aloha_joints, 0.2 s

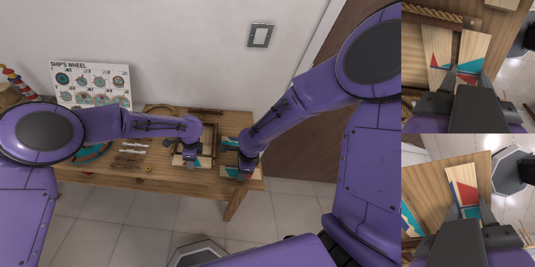R joints 149 4 2 130 -7 -23 126, 381 -243 14, 0 0 -100, -95 31 0, 49. L joints 118 -7 46 83 -30 -63 -28, 473 -57 23, 0 0 -100, -94 33 0, 49. Torso joints 679. Base. Camera 127 -17 593, 64 -15 -75, -22 -98 0
[2.066, -0.130, 0.810, 1.445, -0.525, -1.106, -0.486, 0.52, 2.607, 0.072, 0.031, 2.271, -0.123, -0.401, 2.191, 0.52, 0.679, 0.000, 0.000, 0.000]

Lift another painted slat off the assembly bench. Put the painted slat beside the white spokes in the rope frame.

[2.047, -0.139, 0.809, 1.399, -0.515, -1.127, -0.501, 0.41, 2.607, 0.073, 0.031, 2.271, -0.123, -0.401, 2.191, 0.41, 0.679, 0.000, 0.000, 0.000]
